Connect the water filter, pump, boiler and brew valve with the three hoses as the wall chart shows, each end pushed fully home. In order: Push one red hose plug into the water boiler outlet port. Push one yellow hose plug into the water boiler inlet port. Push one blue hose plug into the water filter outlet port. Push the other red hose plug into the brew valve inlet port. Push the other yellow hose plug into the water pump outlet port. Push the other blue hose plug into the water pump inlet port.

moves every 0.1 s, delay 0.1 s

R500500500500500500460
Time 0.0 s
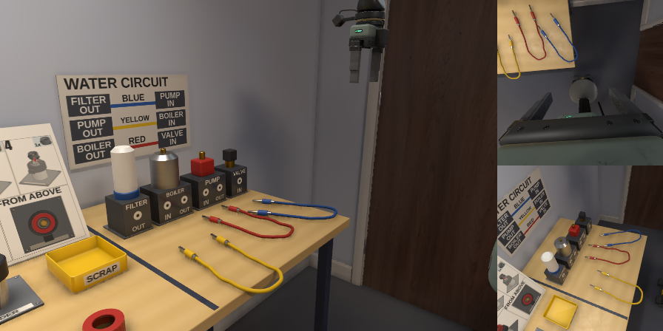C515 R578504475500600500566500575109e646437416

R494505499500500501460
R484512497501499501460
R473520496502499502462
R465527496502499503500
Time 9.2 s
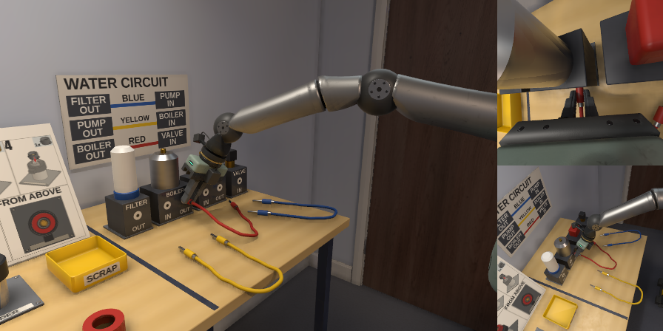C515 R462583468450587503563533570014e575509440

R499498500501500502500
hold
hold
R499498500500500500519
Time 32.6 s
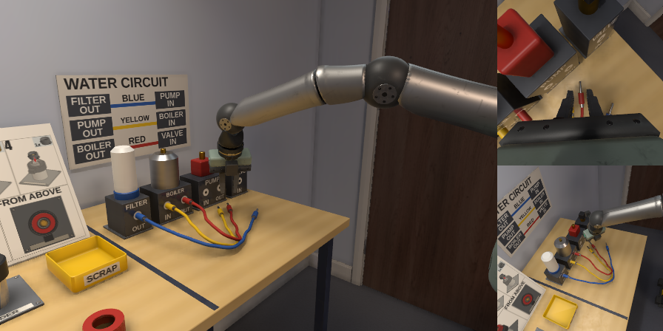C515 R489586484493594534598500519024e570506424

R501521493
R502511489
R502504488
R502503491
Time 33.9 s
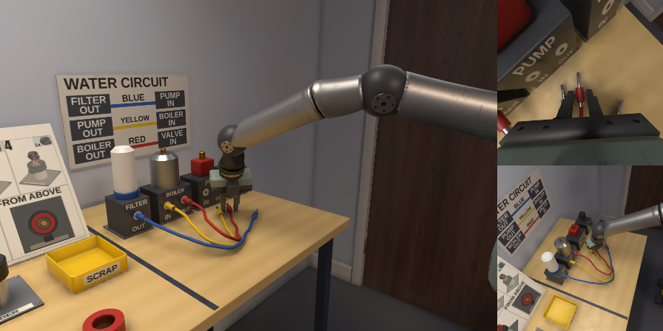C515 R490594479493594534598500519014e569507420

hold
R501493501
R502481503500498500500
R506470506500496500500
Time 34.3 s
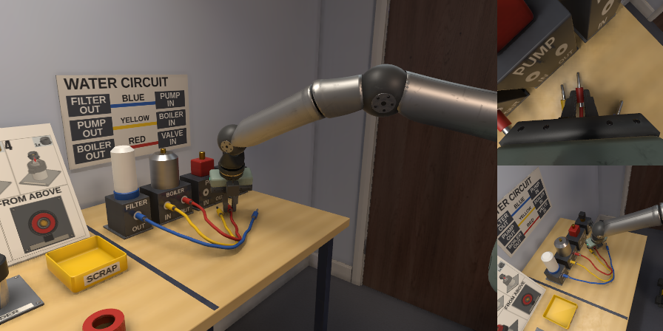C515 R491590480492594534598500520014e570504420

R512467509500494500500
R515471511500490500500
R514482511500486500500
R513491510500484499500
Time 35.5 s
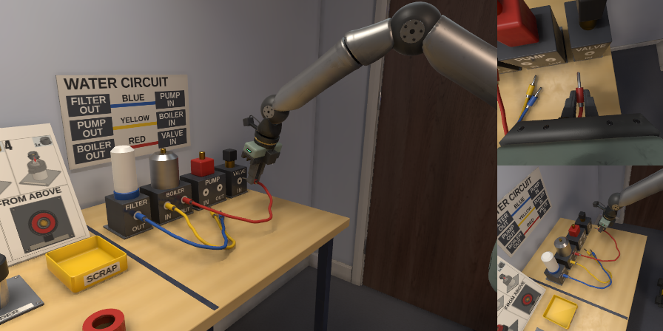C515 R510579495474594524568500573014e589477436

R503513520
R495509516
R493504510
R494500506
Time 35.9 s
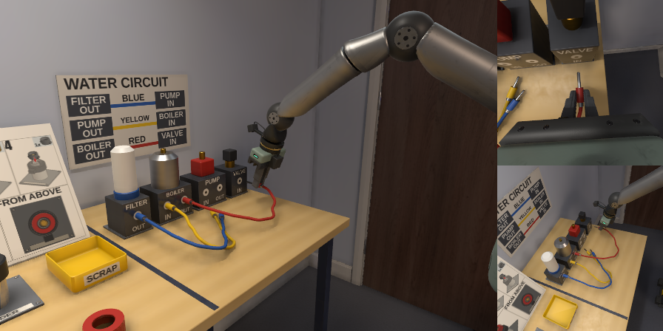C515 R510583502474594523567500575014e588482442

R497500503
R499500502
hold
R500500500
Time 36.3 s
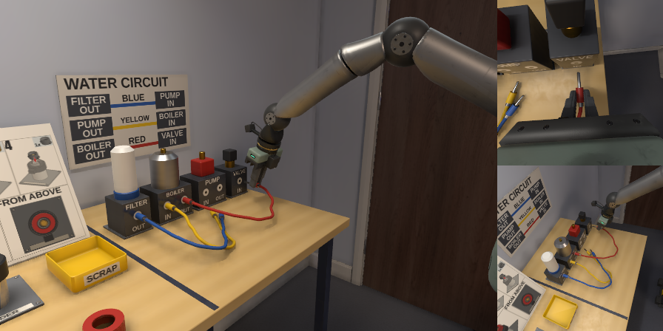C515 R509583503474594524567500574014e587483442

R500500499500499500500
hold
hold
hold
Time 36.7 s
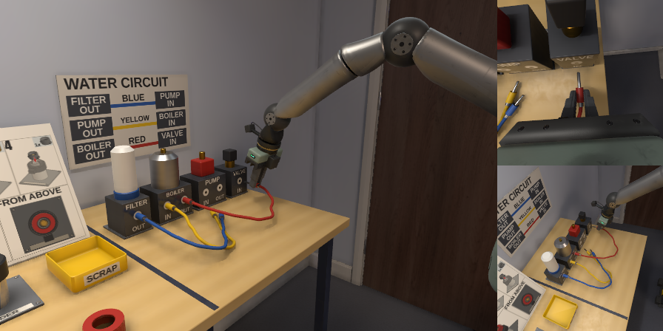C515 R509583503474594523566500575014e587483442

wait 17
R498499502
R496499503
R495500503
R495500503
R496500504
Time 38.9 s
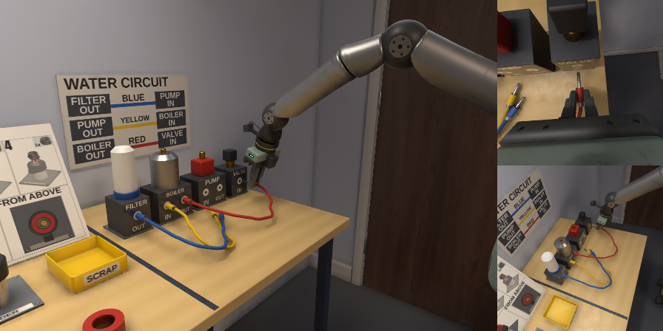C515 R507583504474594523566500575014e586485443

R496500504
R496500504
R496500504
R496500503
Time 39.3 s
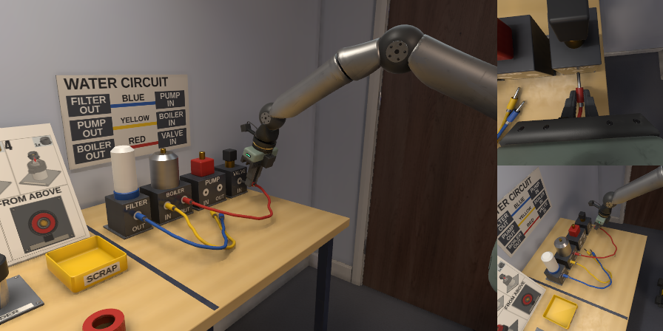C515 R505583506474594523566500575014e586487444

R495500503
R495499504
R496499504
R496499504
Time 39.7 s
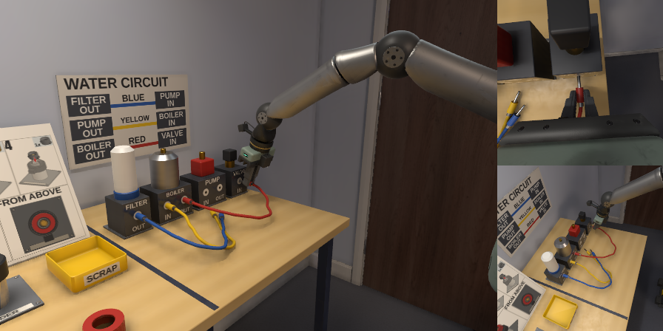C515 R503583507474594523566500575014e585490445

R496499505
R495499505
R495500505
R495500505
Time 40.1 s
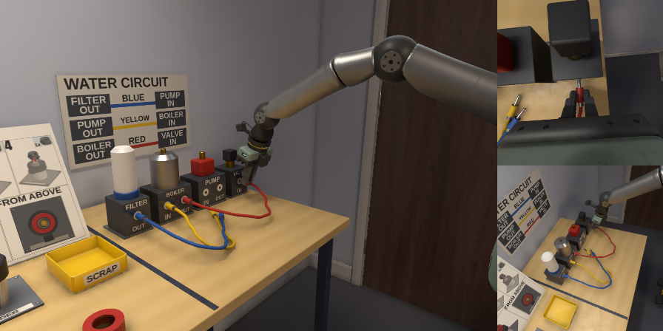C515 R502583509474594523566500575014e584492446

R494500505
R493500506
R492500507
R493500507
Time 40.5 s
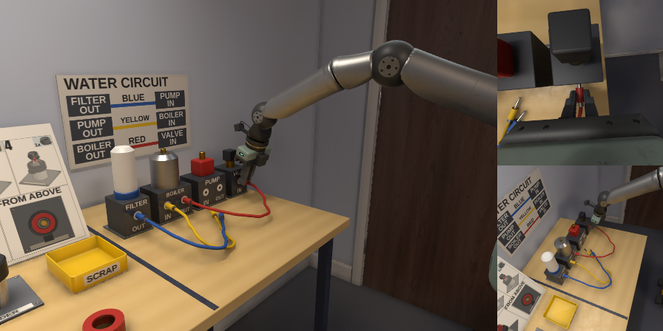C515 R500583510475594523566500575014e583495447

R493500506
R493500506
R492500508
R499501501500500500500
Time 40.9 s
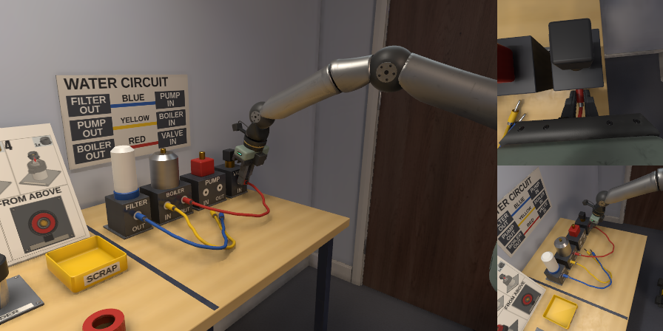C515 R499583510475594522566500575014e583497448

R499500501501500502500
hold
R499500501
hold
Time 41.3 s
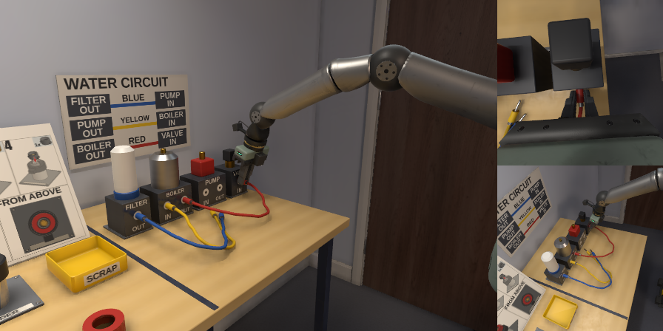C515 R499583510474594522566500575014e583496448

hold
R499499501501500501500
R500499500
hold
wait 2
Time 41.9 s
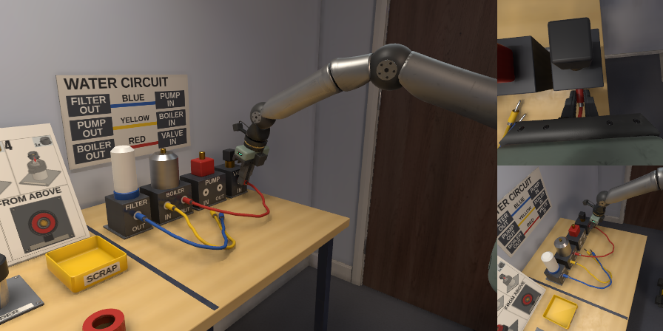C515 R499583510474594523566500575014e583495448

R500499500501500500519
hold
hold
hold
R502495498
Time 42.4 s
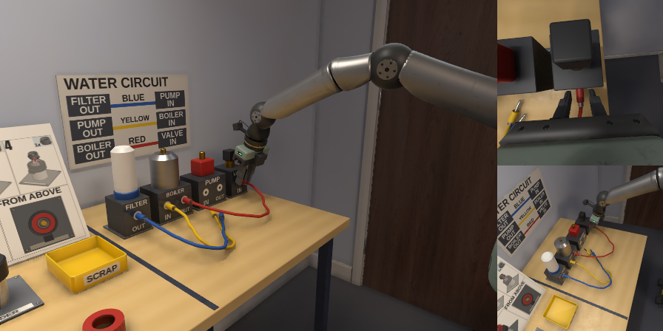C515 R499583510474594523566500575033e583495447

R505483495
R502477486500502500500
R492481471500504500500
R482490460500506500500
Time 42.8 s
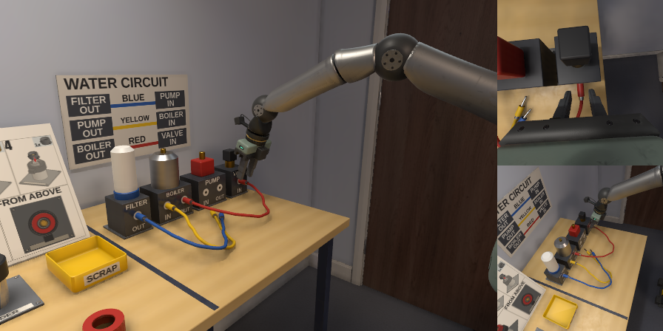C515 R499575503474594524568500573033e584488442

R476496458500507500500
R471500459500507500500
R468503459500507500500
R470505463500507500500
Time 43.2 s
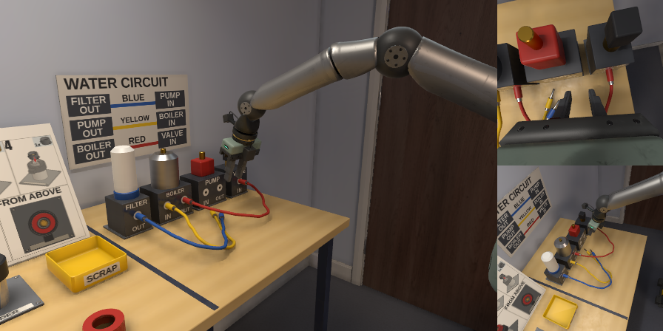C515 R489574487476594526575500566033e577492429

R474506471500506500500
R479506479500505500500
R486504487500503500500
R492502493
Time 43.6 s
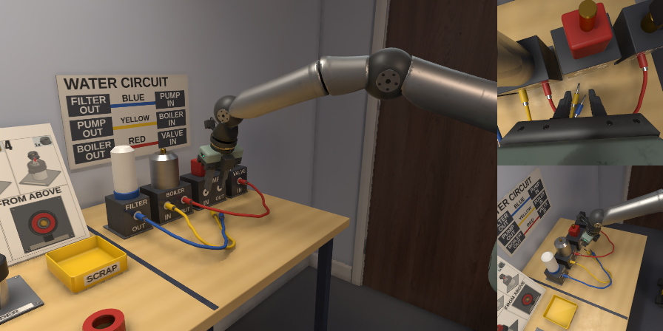C515 R478577475479594528581500559033e572502425

R496501496500501500500
R498501497
R499501499
hold
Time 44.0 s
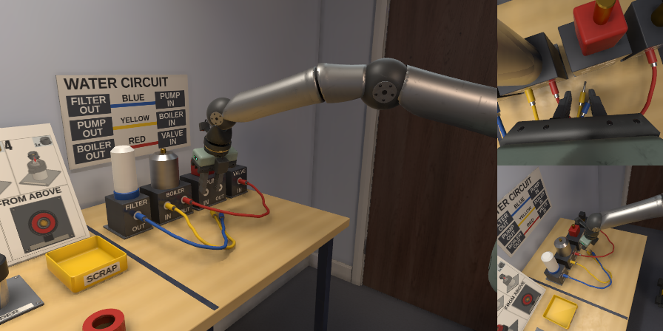C515 R477577473480594529581500558033e571504424

hold
hold
R500501503500504501490
R500504505500510501500
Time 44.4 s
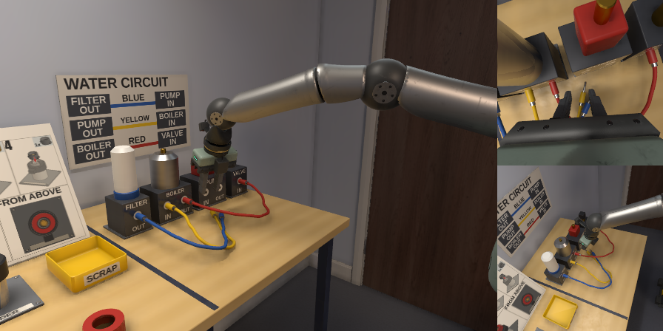C515 R477577474480594529584501554022e571504424

R500506507500514500500
R500509507500516500500
R501517507500513500500
R502525506500509500500
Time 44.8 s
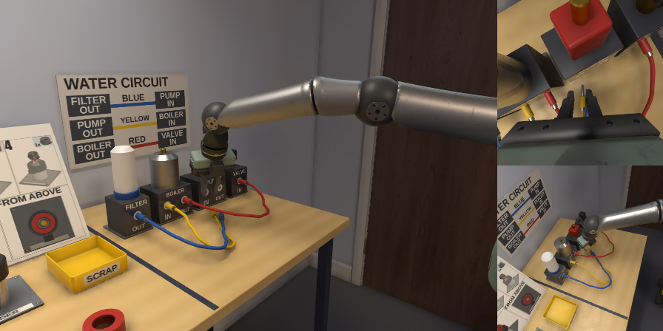C515 R477583477487594533593500536023e569516427

R501529503500505500500
R501527498
R502517491
R503505485
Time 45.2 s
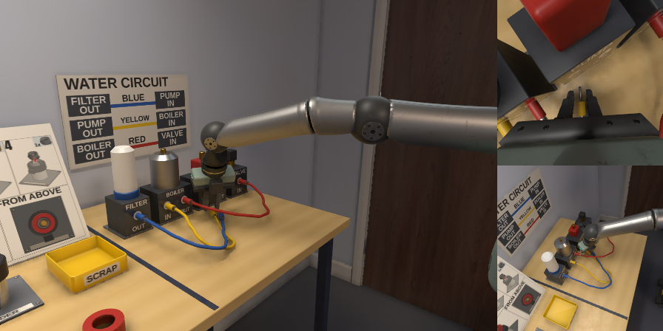C515 R478593475488594533594501533023e568520426

R503500485
R503501489
R502502495
R501502498
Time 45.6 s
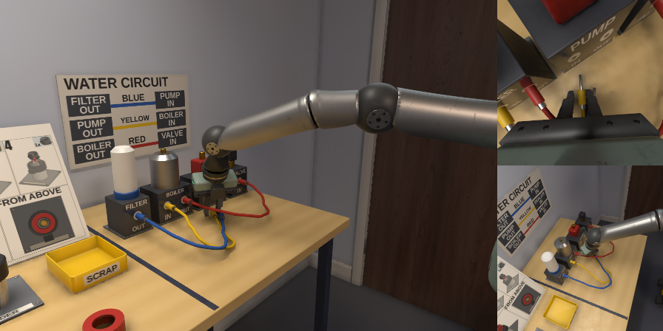C515 R479593471488594533594501533023e568515421

R500502500
hold
hold
hold
R500500500500500500478
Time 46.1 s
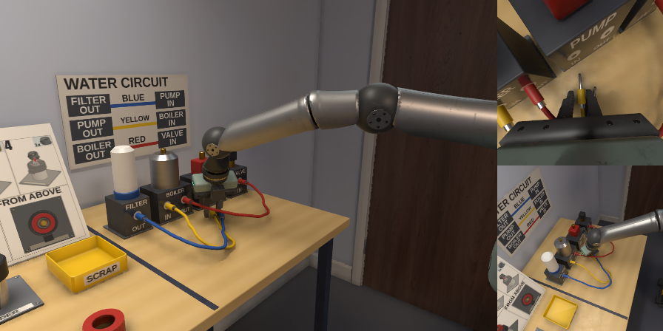C515 R479593471488594533594501533023e568515421

hold
hold
hold
R502496501500498500500
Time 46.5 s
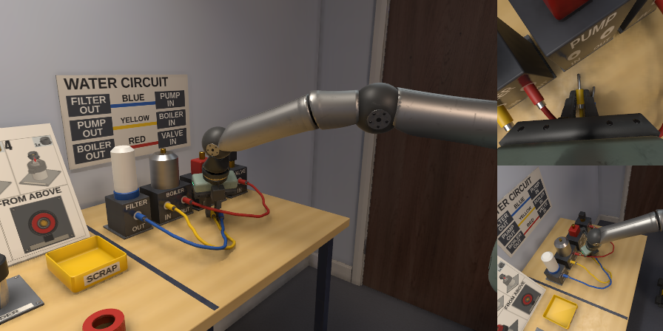C515 R479593471488594533594501533014e568515421

R507489504500493500500
R513484507500489500500
R518485510500486500500
R521488512500484500500
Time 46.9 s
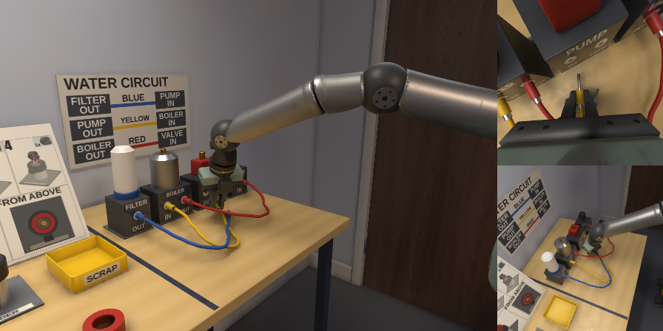C515 R484588474482593531588501548014e571501421

R523489513499483499500
R524491513499483499500
R523492513500484500500
R516494514500486500500
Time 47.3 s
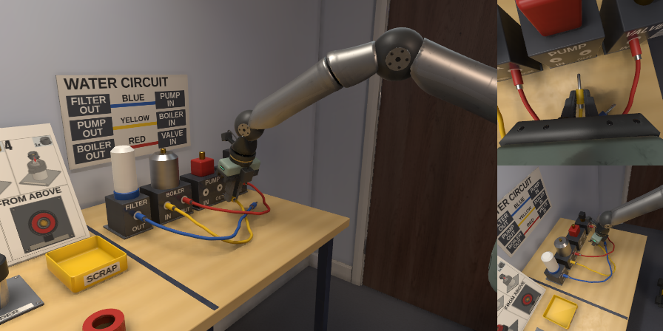C515 R494584480475593526573501568014e579487428

R505496515500491500500
R497499514500495500500
R493499509
R494500507
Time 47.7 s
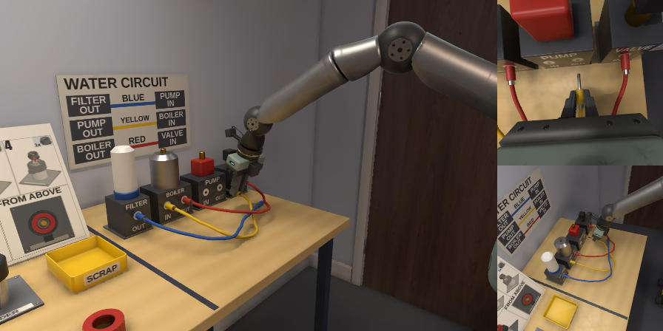C515 R493583486473593523566501575014e581487434

R496500504
hold
hold
hold
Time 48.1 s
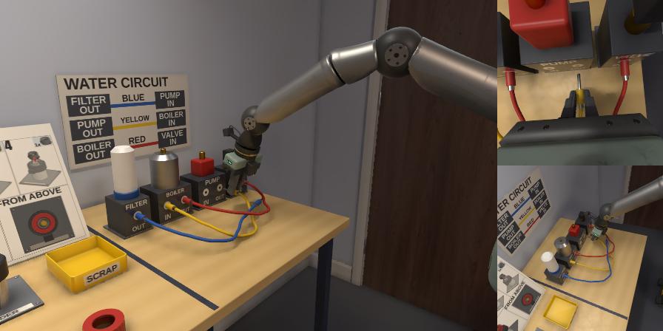C515 R493583487473593523566501575014e580488434

hold
R500500500
hold
hold
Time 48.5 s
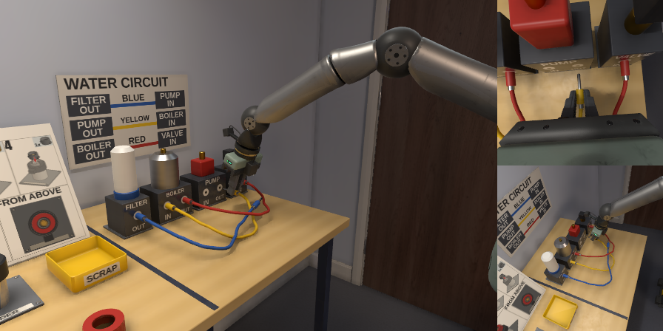C515 R493583487473593523566501575014e580489434

hold
hold
hold
hold
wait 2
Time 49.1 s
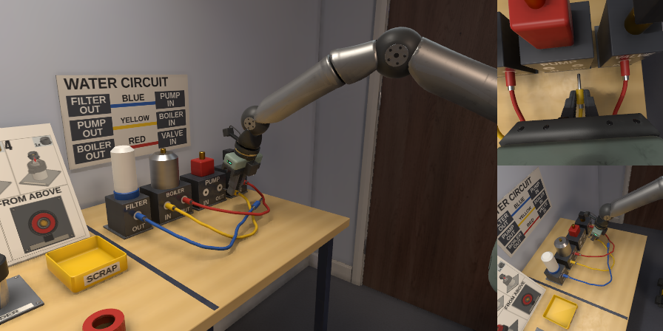C515 R493583487473593523566501575014e580489434

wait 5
R498500502
R497499503
R497500504
R496500504
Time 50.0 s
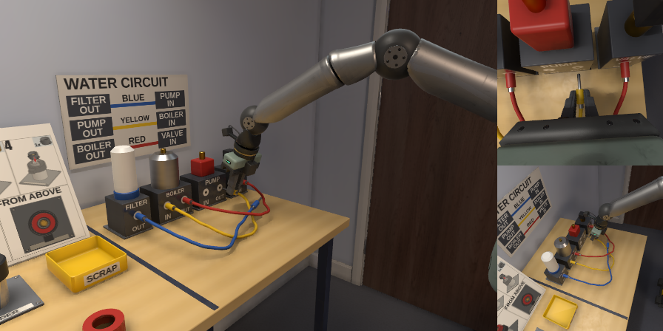C515 R492583488473593523566501575014e580490435

R496500504
R497499503
R496499504
R496500504
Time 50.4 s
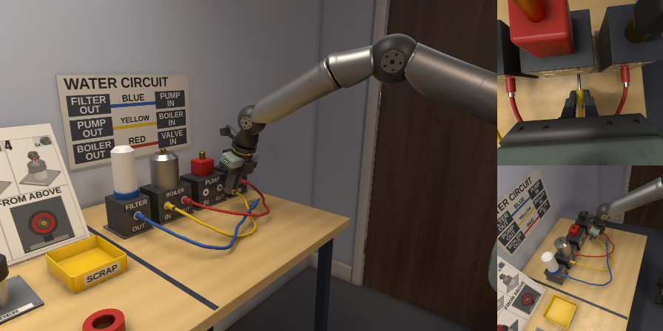C515 R490583489473593523566501575014e579492436

R496500504
R496499504
R495499505500500500500
R495499505
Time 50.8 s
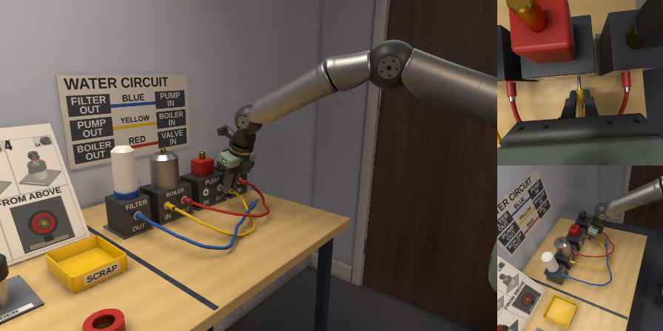C515 R488583491473594523566501575014e578496438

R496499505
R495500505
R495500505
R495500505
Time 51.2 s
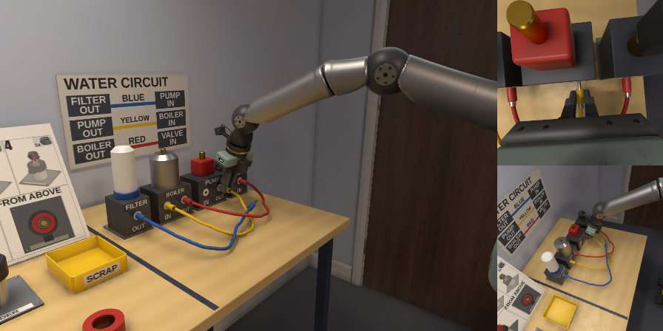C515 R486583492473594522566501575014e577499439

R494500506
R494500506
R493500507
R493500507
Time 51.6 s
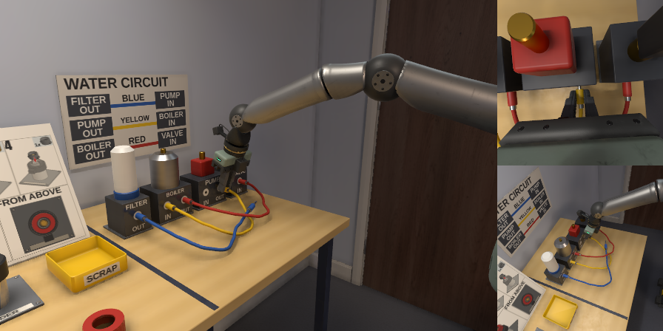C515 R485583493474594522566501575014e577502440

R493500507
R493500506
R492500508
R499501501500500500500
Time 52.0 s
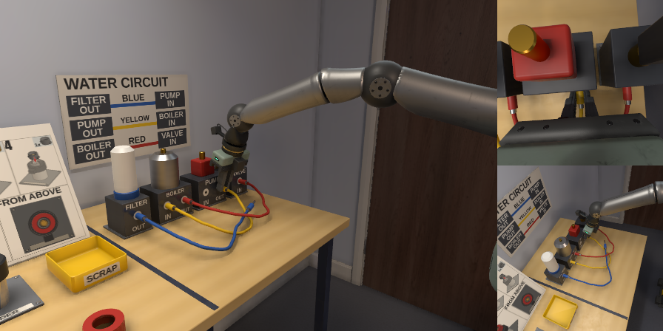C515 R484583494475594522566500575014e576506441

R499501501501500501500
hold
hold
hold
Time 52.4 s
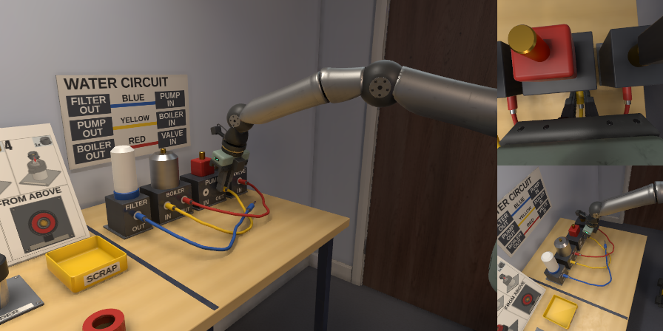C515 R484583494475594522566500575014e576504440

hold
R499500501501500502500
R500500500
hold
hold
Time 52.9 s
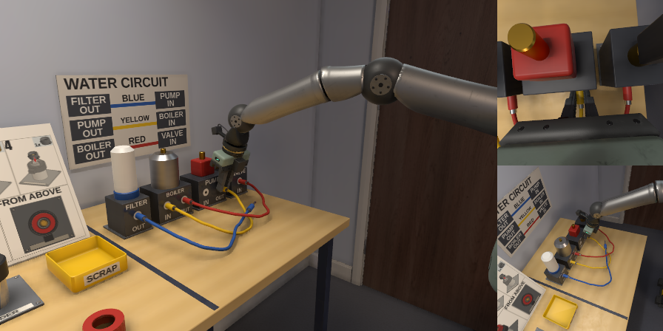C515 R484583494473594523566501575014e577502440

R500500500500500500518
hold
hold
hold
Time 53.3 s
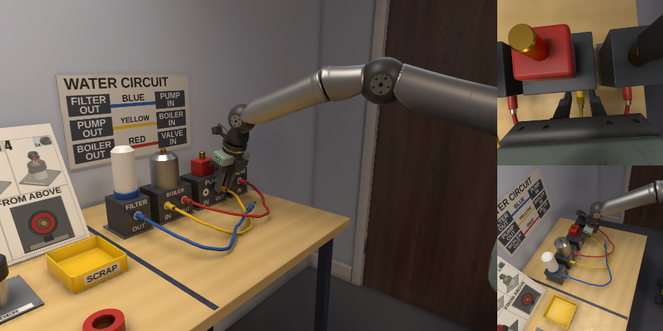C515 R484583494473594522566501575032e577503440

R500498499
R504488496
R509478493500501500500
R512477489500506502500
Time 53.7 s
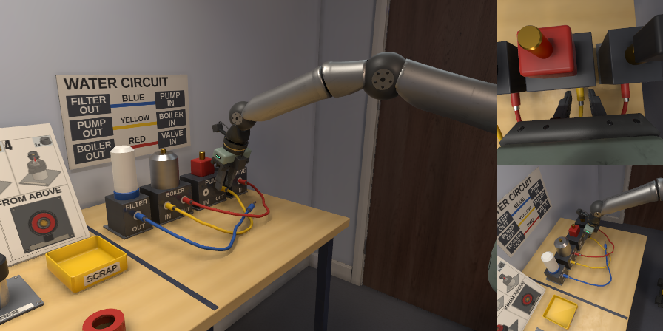C515 R487576492473593523568501574032e578496439

R513484486499511504500
R514491484498515506500
R516496484498517507500
R518499482498517506500
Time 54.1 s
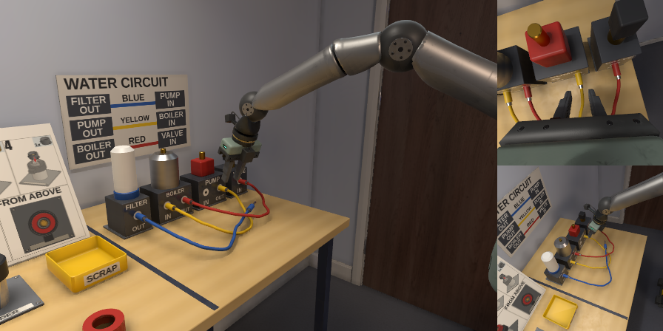C515 R493573486470592527581509559032e582483430

R518499481498516506500
R516500483498516506500
R513501486498517506500
R510501489498517506500
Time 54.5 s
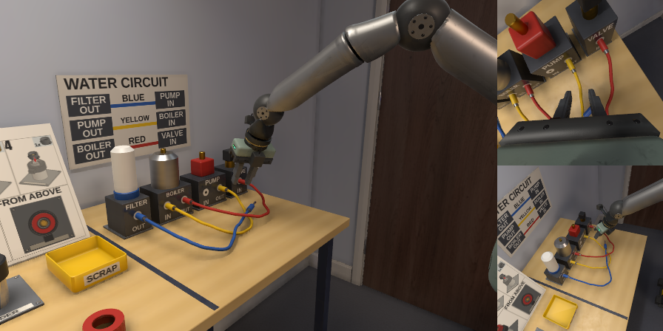C515 R500573478469590532591519536032e585475419

R509500491498517507500
R510501491498517507500
R510502489498516506500
R510502489498516506500
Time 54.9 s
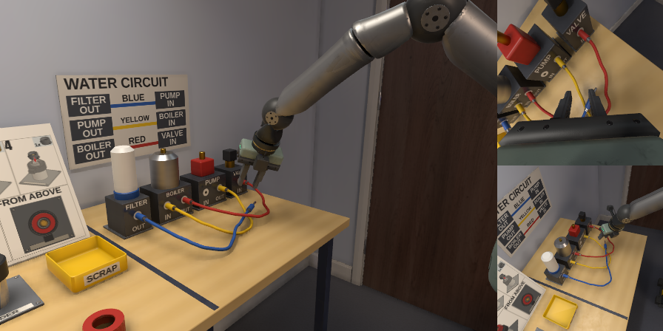C515 R505574473468587537595531508032e585473410

R510501490498517506500
R511502490498517506500
R510502490498516506500
R509501491499514506500
